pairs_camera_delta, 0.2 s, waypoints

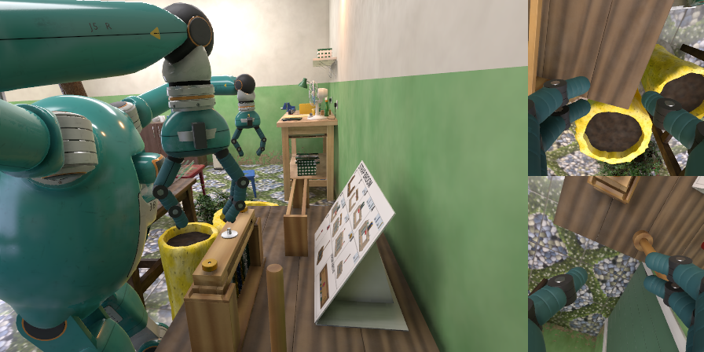R -84 54 443, 6 96 28, 95 -14 29, 51, tips 0 -35 145, 12 34 146, -12 33 146. L -51 -88 1122, 6 96 27, -99 9 -8, 46, tips 0 32 145, 12 -31 146, -12 -31 146. Base. Camera 504, -6 -96 -28

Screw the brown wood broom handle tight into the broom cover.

R: position x=+10 y=+4 z=-2 rotation rx=-0.5 ry=-8.8 rz=-2.5 grip=+1 thumb thumb_x=+0 thumb_y=+0 thumb_z=+0 index index_x=+0 index_y=+1 index_z=+0 middle middle_x=+0 middle_y=+0 middle_z=+0 | L: position x=+1 y=+13 z=-34 rotation rx=-0.4 ry=-6.3 rz=-1.8 grip=+1 thumb thumb_x=+0 thumb_y=+0 thumb_z=+0 index index_x=+0 index_y=-1 index_z=+0 middle middle_x=+0 middle_y=+0 middle_z=+0 | base forward=+0 left=+0 turn_left=+0.0
